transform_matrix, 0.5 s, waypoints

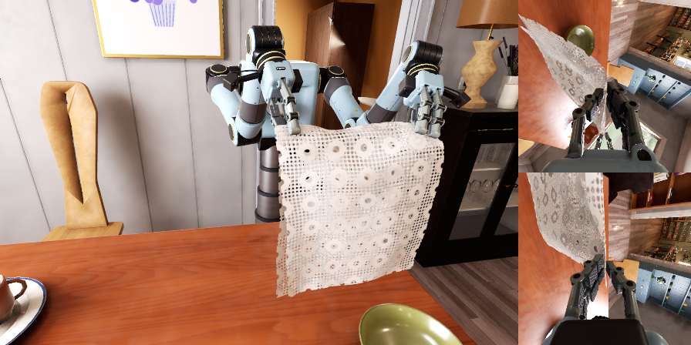R 727 -132 407, 74 10 -67, 67 2 74, 3. L 727 138 396, 70 -37 -61, 66 0 75, 5. Camera 1190 -277 527, -91 16 -38, 17 99 2
right matrix: -0.092 0.669 0.737 0.727 0.994 0.024 0.103 -0.132 0.052 0.743 -0.668 0.407; gripper: 0.003
left matrix: 0.278 0.661 0.697 0.727 0.929 -0.001 -0.370 0.138 -0.244 0.750 -0.615 0.396; gripper: 0.005

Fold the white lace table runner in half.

right matrix: -0.093 0.666 0.740 0.726 0.994 0.021 0.106 -0.139 0.055 0.746 -0.664 0.408; gripper: 0.002
left matrix: 0.272 0.662 0.699 0.727 0.932 0.000 -0.364 0.130 -0.241 0.750 -0.616 0.397; gripper: 0.004
